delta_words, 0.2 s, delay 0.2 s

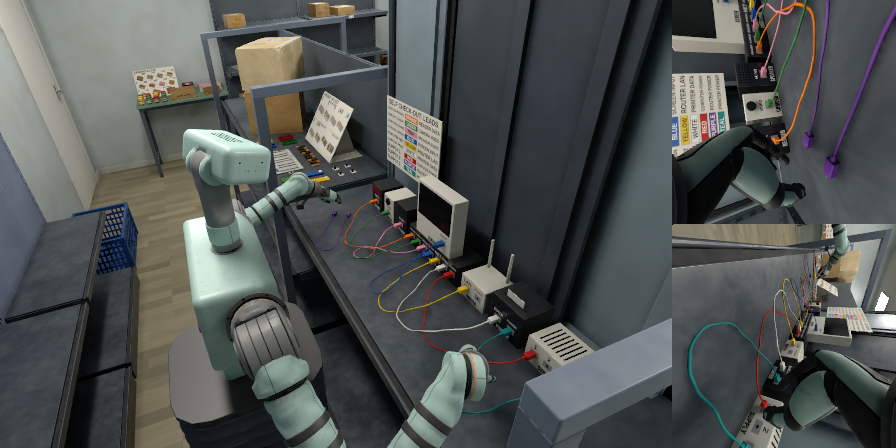R 278 762 583, 68 72 11, -16 0 99, 14, tips 12 20 105, 13 58 105, 5 36 62. L -64 813 1459, 16 71 68, -97 -1 23, 17, tips 13 -19 104, 13 -60 105, 5 -37 63. Base. Camera 882, -4 53 85, 100 7 0

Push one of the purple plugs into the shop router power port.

R right 0 open 1t500500500i500500500m500500500 L left 1 down 37 away 9 open 1t500500500i501500500 B500500500
